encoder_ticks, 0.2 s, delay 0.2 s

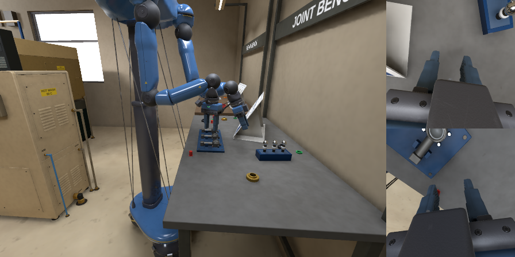R joints -10 -8 119 0 -111 -60, 374 -164 148, 0 0 -100, 94 -34 0, 42. L joints -35 14 86 -15 -81 30, 537 -31 130, 41 3 -91, -6 -100 -6, 36. Torso joints 842. Base. Camera 568 -1009 424, -31 90 -31, 95 33 0
1934,1962,3397,2049,783,1367,42,1652,2210,3027,1874,1125,2393,36,842,0,0,2048

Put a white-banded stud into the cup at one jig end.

1935,1962,3397,2049,783,1366,42,1630,2328,2813,1857,1319,2398,36,842,0,0,2048
